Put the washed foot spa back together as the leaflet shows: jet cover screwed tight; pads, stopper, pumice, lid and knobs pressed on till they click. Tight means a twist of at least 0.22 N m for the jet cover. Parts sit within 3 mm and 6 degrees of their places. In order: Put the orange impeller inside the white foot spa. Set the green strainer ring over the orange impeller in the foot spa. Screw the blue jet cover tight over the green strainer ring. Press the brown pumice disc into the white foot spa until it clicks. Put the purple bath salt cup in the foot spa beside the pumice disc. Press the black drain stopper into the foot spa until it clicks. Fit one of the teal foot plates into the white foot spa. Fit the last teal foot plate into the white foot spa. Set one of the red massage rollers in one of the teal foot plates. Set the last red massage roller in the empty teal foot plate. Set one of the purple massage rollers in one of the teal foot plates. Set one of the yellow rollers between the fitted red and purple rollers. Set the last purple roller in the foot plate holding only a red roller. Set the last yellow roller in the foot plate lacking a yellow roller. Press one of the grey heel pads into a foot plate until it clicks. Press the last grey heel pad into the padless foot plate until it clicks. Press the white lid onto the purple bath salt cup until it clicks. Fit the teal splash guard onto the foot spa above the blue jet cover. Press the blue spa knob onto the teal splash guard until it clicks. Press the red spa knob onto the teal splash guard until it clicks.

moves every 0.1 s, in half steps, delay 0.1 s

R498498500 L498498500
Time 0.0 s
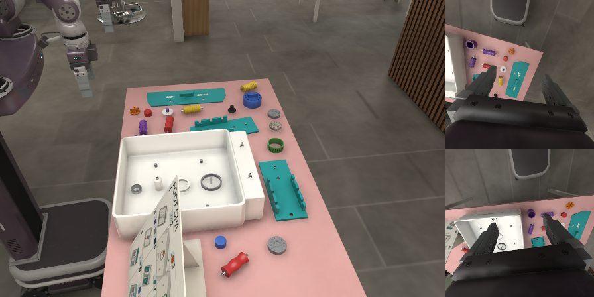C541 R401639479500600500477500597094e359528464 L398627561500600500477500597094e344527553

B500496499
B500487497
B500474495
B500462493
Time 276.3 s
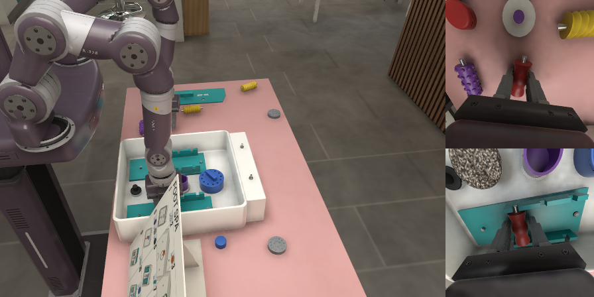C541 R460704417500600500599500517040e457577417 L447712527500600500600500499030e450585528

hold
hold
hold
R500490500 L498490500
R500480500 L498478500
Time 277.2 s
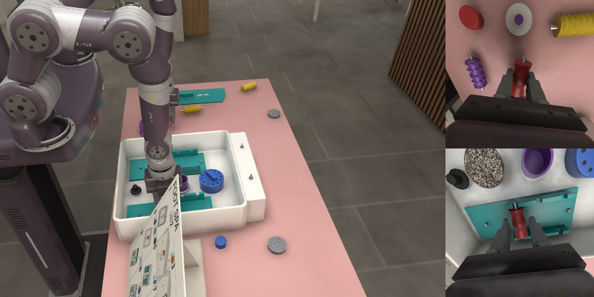C541 R461695418500600500599500517040e453566417 L447701526500600500600500499030e446572526

R522434500500506500500 L503428474500496500500
R532442501500510502500 L503438464500494502500
R548454499500514502500 L505444450500494502500
R562468495500518500500 L505450436500494502500
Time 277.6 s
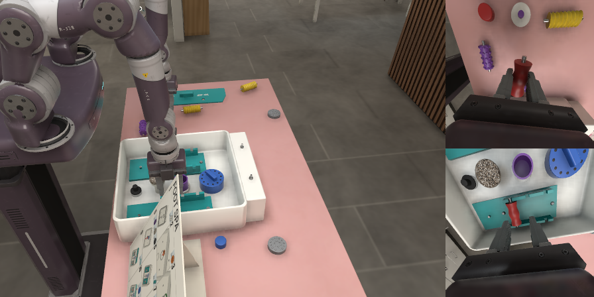C541 R466682418500600500599500513040e449557416 L447687521501600500600499502030e442561519

R570480489500522500500 L506464426500492500500
R576486488500524500530 L506476420500492500500
R576496486500524500500e546512491 L506484418498494502500e493490462
R576502484500526500500 L506488420498494502500
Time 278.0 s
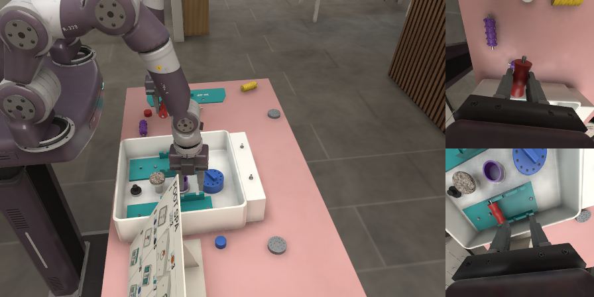C541 R483677416500600500600500494040e455557414 L448680503500600501600500508030e441553501

R576502478500526498500 L508492416498494498500
R571502471500524498500 L506498418498494500500
R559502471500522498500 L507500428498496500500
R545504473500518498500 L507500440498496500500
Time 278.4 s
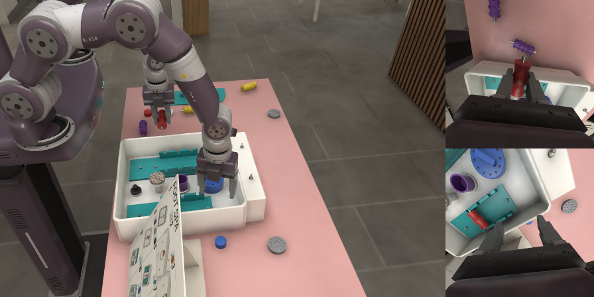C541 R498678411499600500597501477070e461562411 L449679488500600501599500512030e441552489

R541504475498516498500 L507500446
R545504471498518498500 L505512446498498500500
R553506463500522498500 L505524444498496500500
R559508455500524498500 L507538450
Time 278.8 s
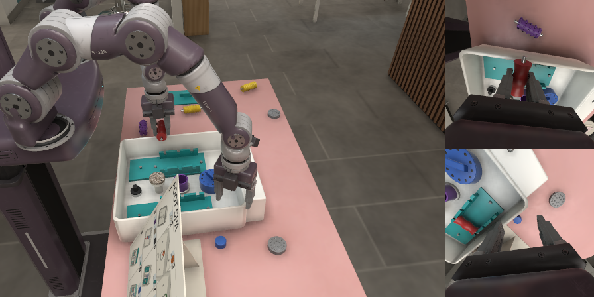C541 R510679404500600500592500461070e466570406 L451681474500600500599500514030e443556476

R559508453498524498500 L507554460
R555506459498524498500 L507564472e523564466
R547506471500520498500 L504562486
R534504479500514498500 L500550496
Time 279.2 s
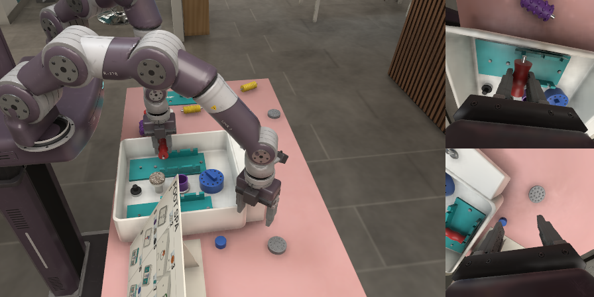C541 R523682394500600500584501445070e471581401 L452694466499600501599501515030e445569470

R522500486498510498500 L496530500
R510498494 L496514502e534514481
R502500498 Le541508475
Le543506475
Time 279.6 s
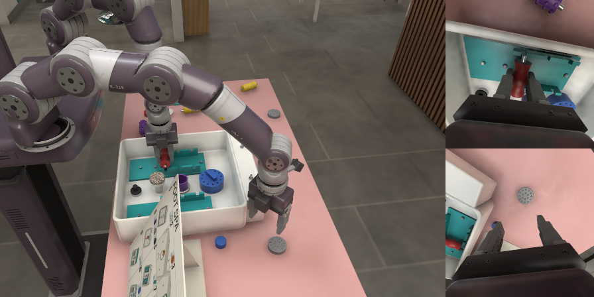C541 R528682391500600500580500440070e472584400 L453699466500600499599500515030e444573471

R498498500500500500500 Le541506475
R498496502 Le541506475
hold
hold
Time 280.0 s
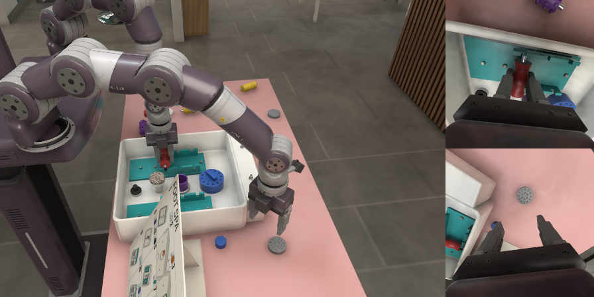C541 R528682391500600500580500440070e472584400 L453699466500600499599500515030e444573471

hold
L496500504
L494494504
L494492506502498500500
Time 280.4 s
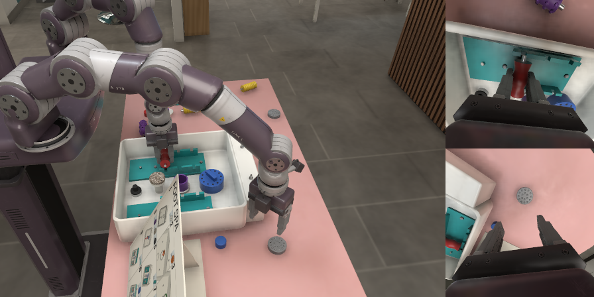C541 R528683391500600500580500440070e472584400 L452699466500600500599500515030e444573471

hold
L496498506
hold
L498500504500498500500
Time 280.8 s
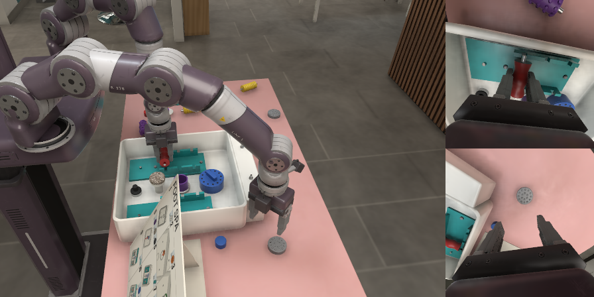C541 R528682391500600500580500440070e472584400 L452699466500600501599500516030e445572470

hold
hold
hold
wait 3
L496498502
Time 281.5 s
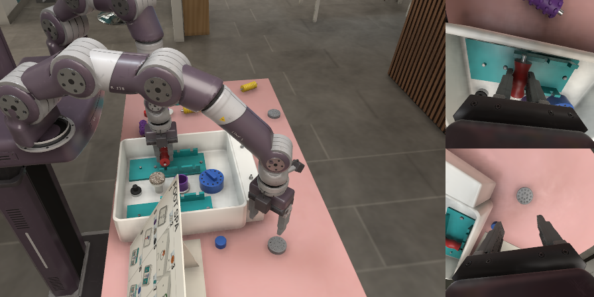C541 R528682391500600500580500440070e472584400 L452699467500600501599500517030e445572470

hold
hold
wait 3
L500498502502502500500
L500498502504502500500
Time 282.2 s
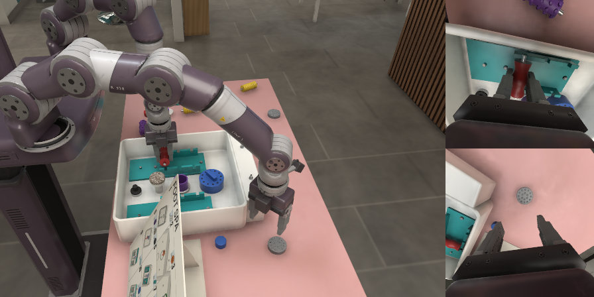C541 R528682391500600500580500440070e472584400 L452699467500600501599500517030e446572470

hold
L498500500504500500500
L500500502504500500500
L500500502504502500500
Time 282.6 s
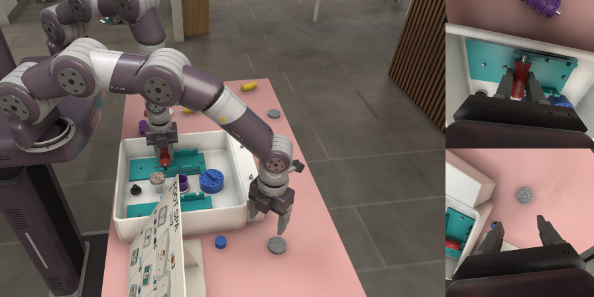C541 R528682391500600500580500440070e472584400 L452699467500600504599500516030e448572467

hold
L498500500
L496500500502500502500
hold
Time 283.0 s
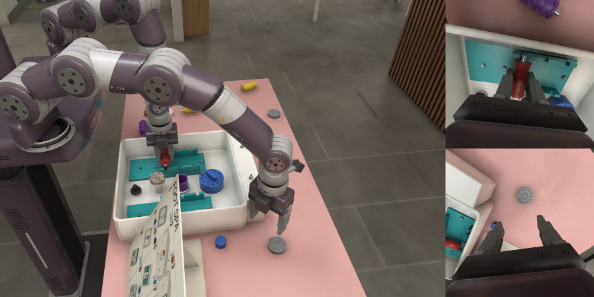C541 R528682391500600500580500440070e472584400 L453699467500600505599499515030e448572467

L498498502
hold
hold
hold
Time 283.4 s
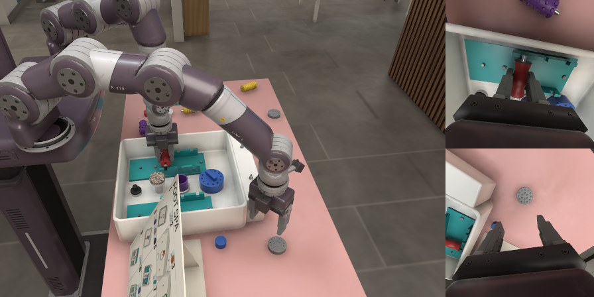C541 R528682391500600500580500440070e472584400 L453699466499600505599500515030e448572467

hold
hold
L496500502
L496502502
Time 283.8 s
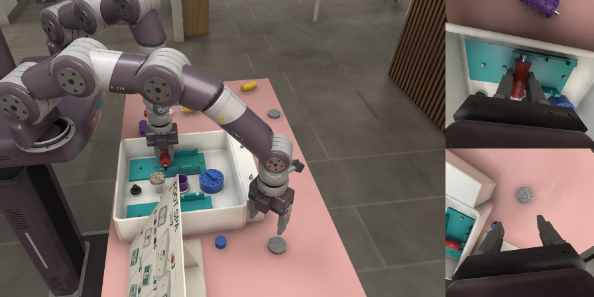C541 R528682391500600500580500440070e472584400 L453699466499600505599500515030e448572467

L496502502
L496502502
L498504502
hold
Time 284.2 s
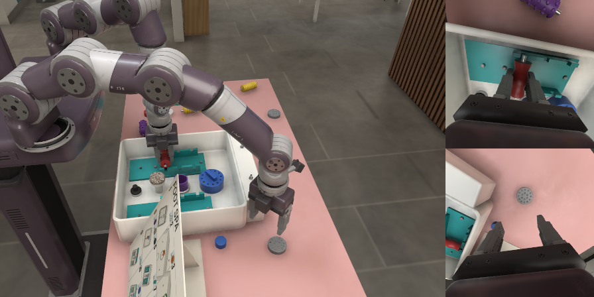C541 R528682391500600500580500440070e472584400 L452700466499600505599500515030e448573466

L496502500
L496504500
L498506502
L498504502
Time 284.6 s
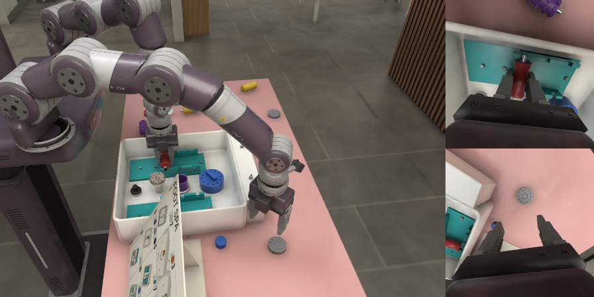C541 R528682391500600500580500440070e472584400 L453701466499600505599500515030e448574466

L496504502
L496504504
L496504504
L496504502
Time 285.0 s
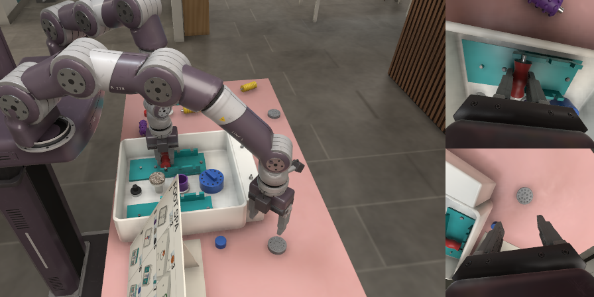C541 R528682391500600500580500440070e472584400 L452702466499600506599501515030e449575466

hold
L496502502
L496504502
L498504502
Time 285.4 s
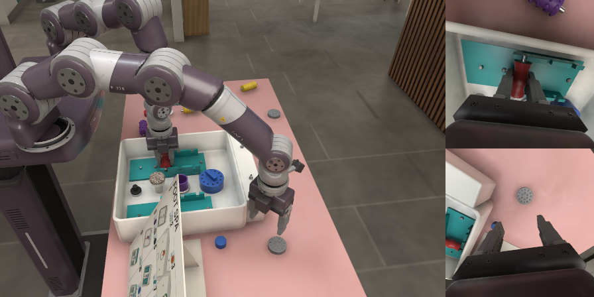C541 R528682391500600500580500440070e472584400 L452703466499600506599500515030e449576465

L498504502
L498504502
L498504502
L498506502
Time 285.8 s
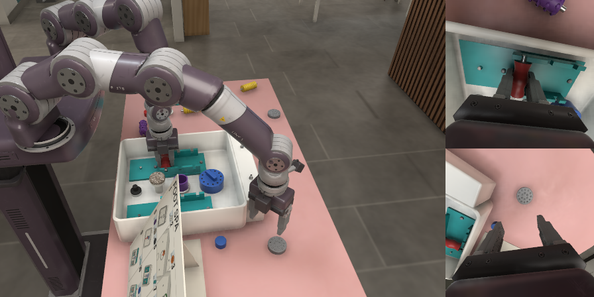C541 R528682391500600500580500440070e472584400 L452704466499600506599500515030e449577465

hold
hold
hold
hold
L498500500498500500515
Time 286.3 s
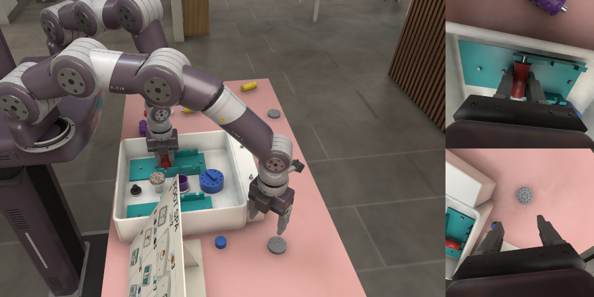C541 R528682391500600500580500440070e472584400 L452704466499600506599500515030e449577465

L498500500498500500510
hold
L498498502
hold
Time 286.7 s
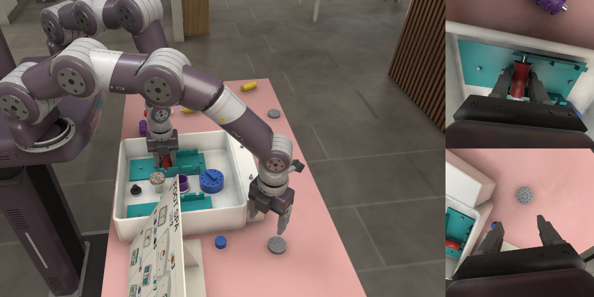C541 R528682391500600500580500440070e472584400 L452704466499600506599500515040e449578465

hold
hold
hold
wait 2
L498490502498500498500
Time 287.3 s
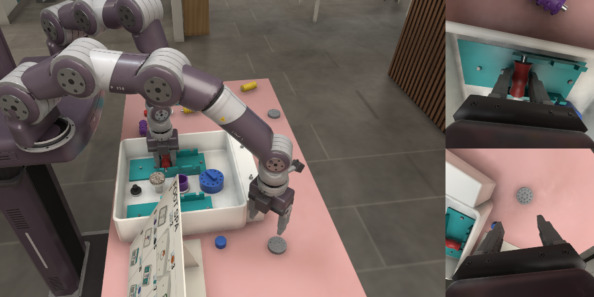C541 R528682391500600500580500440070e472584400 L452704466499600505599500515040e449577465

L498478502496500498500
L496464502494498498500
L494450502492498498500
L494438508494494500500
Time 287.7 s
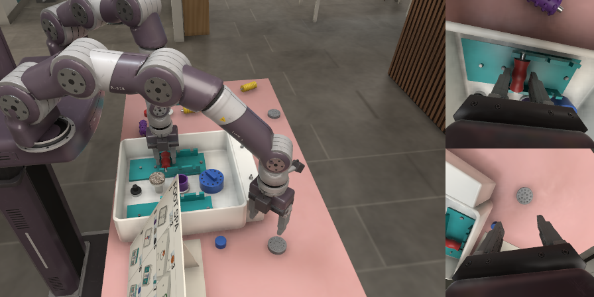C541 R528683391500600500580500440070e472584400 L453698466500600502599500516040e446570469

L496432514496490500500
L500442522498484500500
L501456530500478502500
L501468534502474502500e499472530
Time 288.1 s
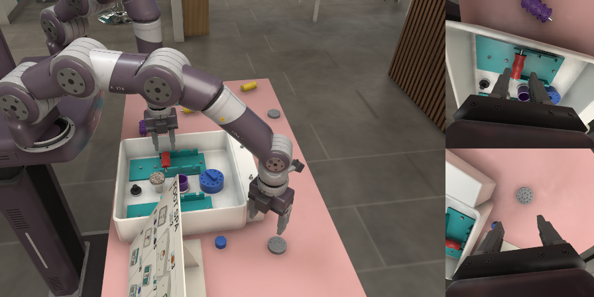C541 R528683391500600500580500440070e472584400 L453684469501600499597499526040e444557475

L499480534502472500500e495482530
L493490536502470500500
L493496536502470500506
L491500534500470500500
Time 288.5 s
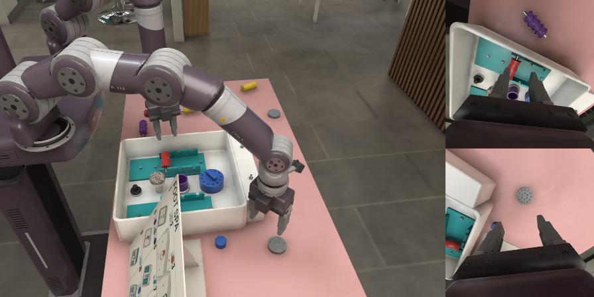C541 R528682391500600500580500440070e472584400 L454680476500600500589500546042e444554481

L489502532500470500500
L489502532500470500500
L491502530500472500500
L491502530500472500500
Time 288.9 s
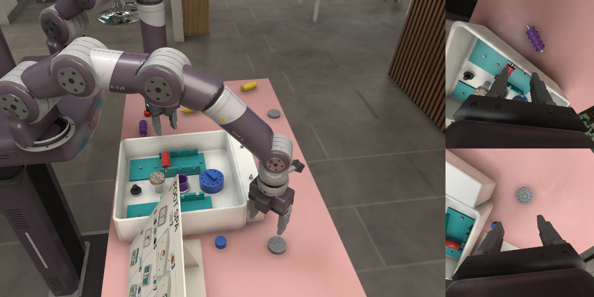C541 R528682391500600500580500440070e472584400 L453681483501600500576499565046e445554486

L491500532500470500500
L491502532500472500500
L493502532500472500500
L493502532500472500500
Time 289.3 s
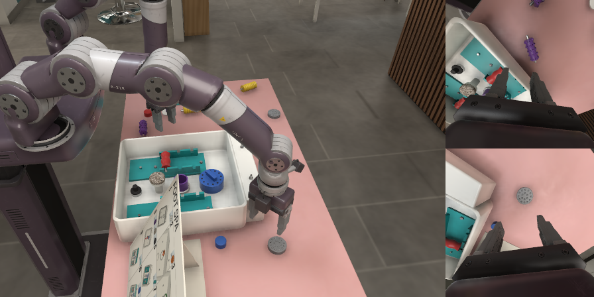C541 R528682391500600500580500440070e472584400 L451681490500600500560500580046e447554491

L493500532500470500500
L493500532500470500500
L493500530498472500500
L493508526496472500500
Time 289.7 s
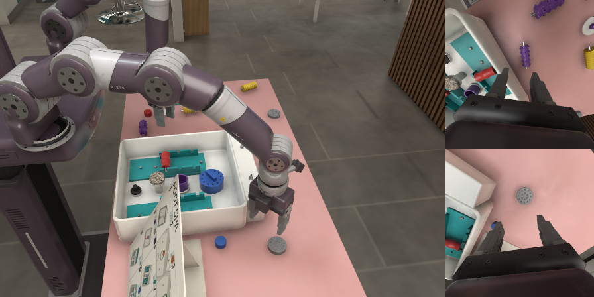C541 R528682391500600500580500440070e472584400 L451682497500600500540500592046e448555498

L496516522496472502500
L498524520494474502500
L498532518490476502500
L500542512488478502500
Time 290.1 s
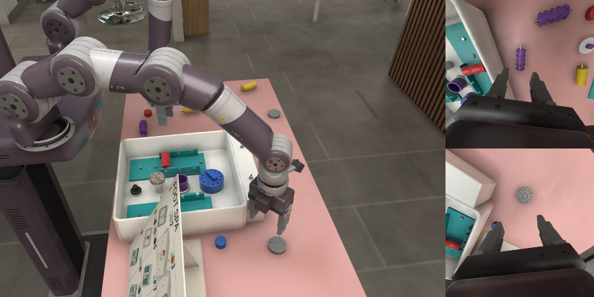C541 R528682391500600500580500440070e472584400 L450685501499600496522504597046e451558503

L500548506490482502500
L500548502494488500500
L500544498496494498500
L500532496
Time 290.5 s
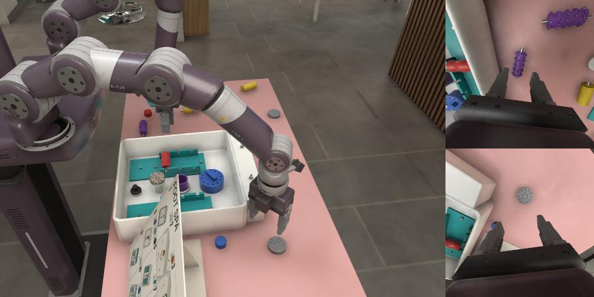C541 R528682391500600500580500440070e472584400 L450696503499599489508511599046e457569509

L498520498500498500500
L498508498
hold
hold
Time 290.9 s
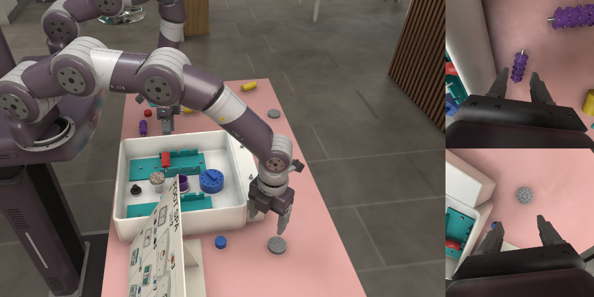C541 R528682391500600500580500440070e472584400 L451701502499599488507512599046e459575509

hold
L498502500500502500500
L498504498
L496506498500502500500
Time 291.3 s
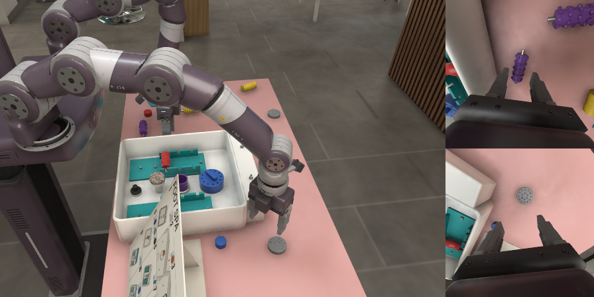C541 R528682391500600500580500440070e472584400 L451702501499599488508512599046e459575509

L496510500
L498510500500502498500
L498508500500504498500
L498508498
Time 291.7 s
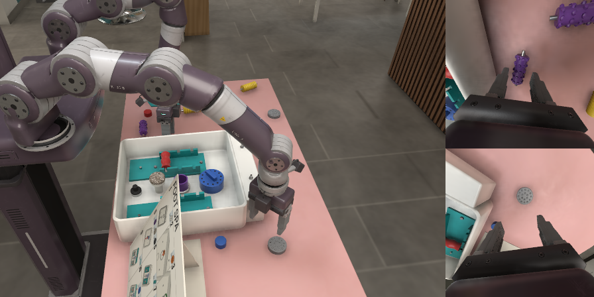C541 R528682391500600500580500440070e472584400 L450704501499599488509512599046e460577508

L498510498500502500500
L496510498
L496510500
L498510500
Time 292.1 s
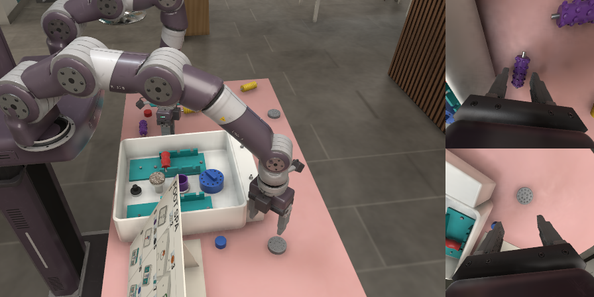C541 R528682391500600500580500440070e472584400 L450707500499599488511512599046e461581508

L498510500
L498508498
L498508498
L498508500
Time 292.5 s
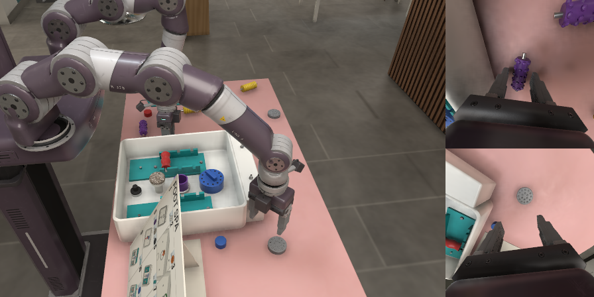C541 R528682391500600500580500440070e472584400 L450709500499599488511512599046e461583507

L496508500
L496508500
L498510500
L498508500
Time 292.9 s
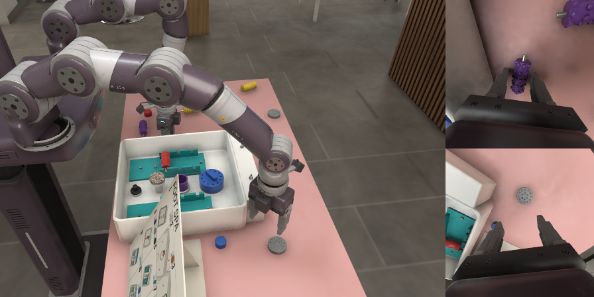C541 R528682391500600500580500440070e472584400 L450711500499599488511512599046e462585507

hold
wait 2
L498498500500500500496
hold
L498498502500500500496
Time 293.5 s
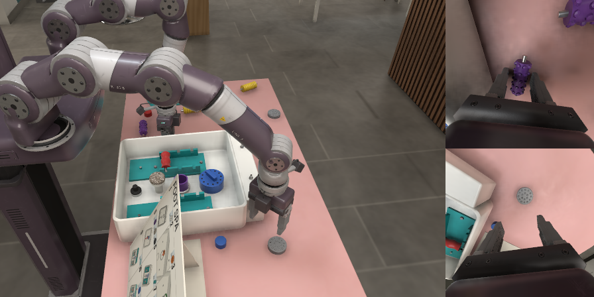C541 R528682391500600500580500440070e472584400 L450712500499599488511512599042e462586507

hold
L498500500500500500496
hold
L498498500500500500496
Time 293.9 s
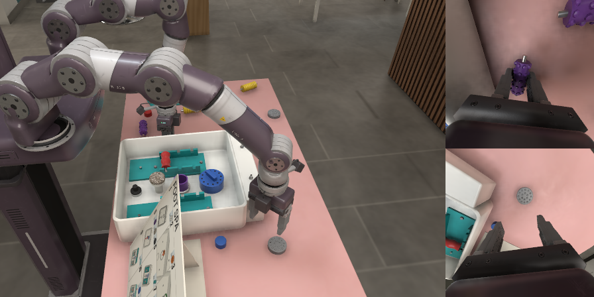C541 R528682391500600500580500440070e472584400 L450712500499599488511512599034e462586507

hold
L498498502500500500496
hold
L498498500500500500496
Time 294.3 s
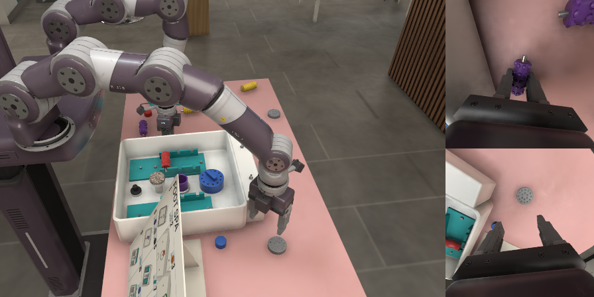C541 R528682391500600500580500440070e472584400 L450712500499599488511512599031e462586507

hold
L498500502498500500505
L498500502
hold
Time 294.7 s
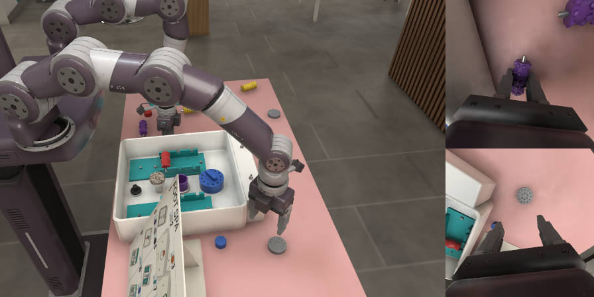C541 R528682391500600500580500440070e472584400 L450712500498599488511513599031e462586507

hold
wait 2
L498488502
L498476502
L498462504
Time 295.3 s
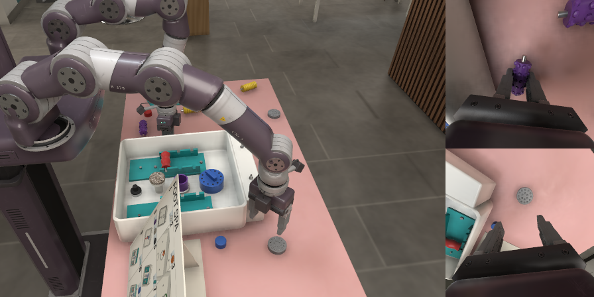C541 R528682391500600500580500440070e472584400 L450710500498599488511512599031e461583508

L498446504502502500500
L500430500504502498500
L502422496504504498500
L508422488508508500500
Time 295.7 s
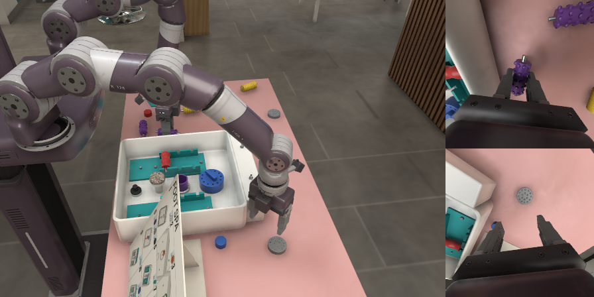C541 R528682391500600500580500440070e472584400 L451697500500599490512510599031e456568506

L514428480512512500500
L515440468512516498500
L515452460510520498500
L513470458506522498500
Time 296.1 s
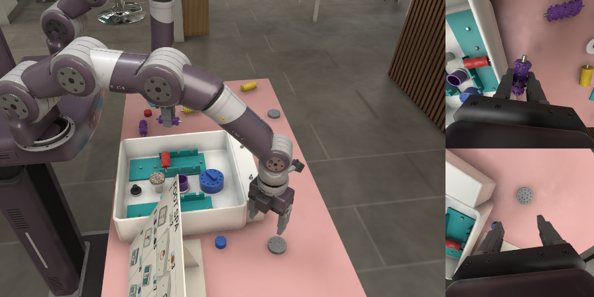C541 R528682391500600500580500440070e472584400 L454682494500600498522502597031e447554495

L511484460504522498500
L513492454502524500500
L521496446498528500500
L521500442496528500500
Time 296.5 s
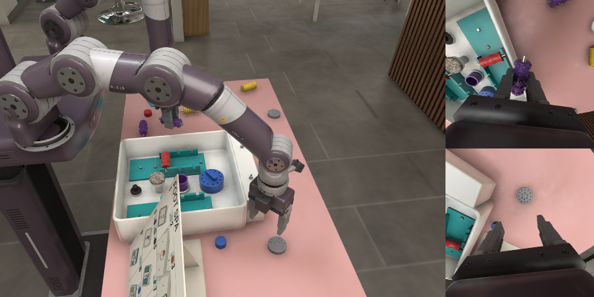C541 R528682391500600500580500440070e472584400 L458678484501600502539498592031e445552486

L517500440498530500500
L517498440500530500500
L519498440498530500500
L521500442498528500500
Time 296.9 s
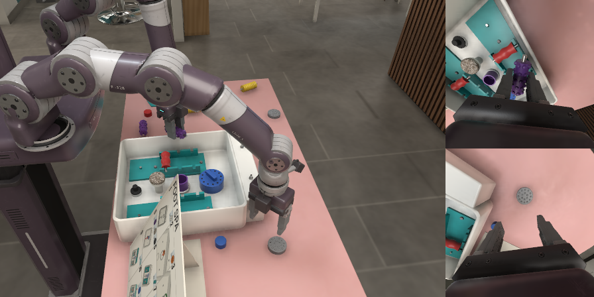C541 R528682391500600500580500440070e472584400 L463678470501600501559499580031e443555478

L523500444498528500500
L521500444498530500500
L519498442500530500500
L519494440500528498500
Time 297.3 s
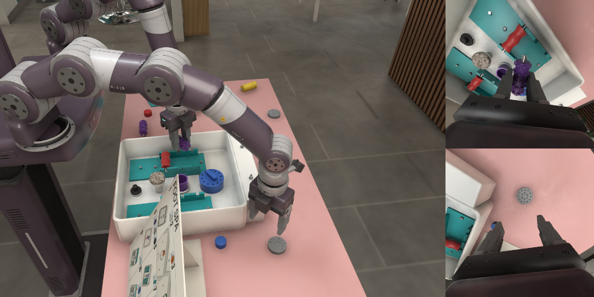C541 R528682391500600500580500440070e472584400 L468679459500600500574500567031e443557473

L519494440498528498500
L521494440498530500500
L521494440498530500500
L521498442498528500500
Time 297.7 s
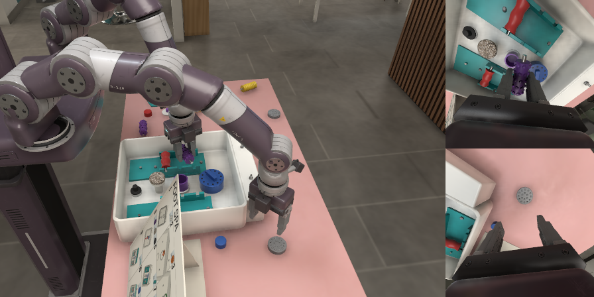C541 R528682391500600500580500440070e472584400 L474678444500600500589500546031e441563465

L521506438500528498500
L523514436498526498500
L523524438498524498500
L521536446498520500500
